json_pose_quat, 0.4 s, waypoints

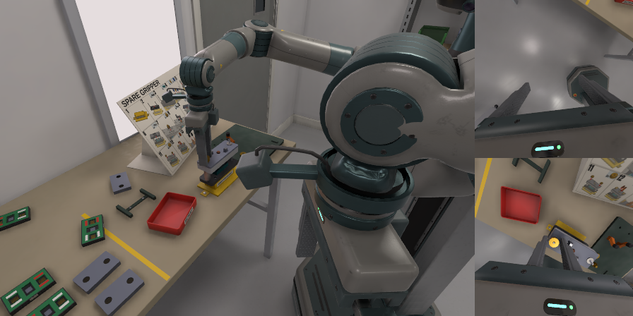R 646 -67 136, 0 0 -100, -23 -97 0, 34. L 462 429 276, 0 0 -100, 0 -100 0, 128. Base. Camera 563 588 604, -2 -81 -59, -100 3 -1
{"right": {"position": [0.646, -0.067, 0.136], "rotation": [0.001, 0.994, -0.113, 0.000], "gripper": 0.034}, "left": {"position": [0.462, 0.429, 0.276], "rotation": [0.001, 1.000, 0.000, -0.001], "gripper": 0.128}, "base": [0.000, 0.000, 0.000]}

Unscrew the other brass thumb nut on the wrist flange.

{"right": {"rotation": [0.001, 0.819, -0.574, 0.000]}}
